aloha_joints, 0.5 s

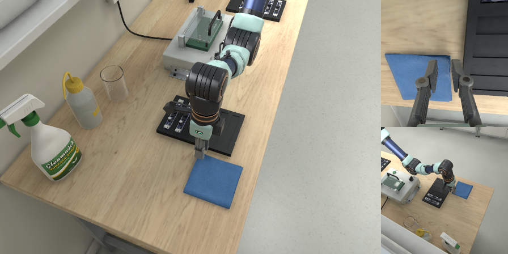R joints 28 34 85 1 -113 88, 473 -253 41, 10 -4 -99, -89 44 -11, 22. Torso joints 288. Base. Camera 875 -313 703, -59 4 -81, 9 100 -1
[0.496, 0.594, 1.485, 0.009, -1.971, 1.536, 0.22, 0.288, 0.000, 0.000, 0.000]

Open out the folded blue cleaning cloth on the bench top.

[0.504, 0.595, 1.484, 0.009, -1.972, 0.663, 0.22, 0.288, 0.000, 0.000, 0.000]
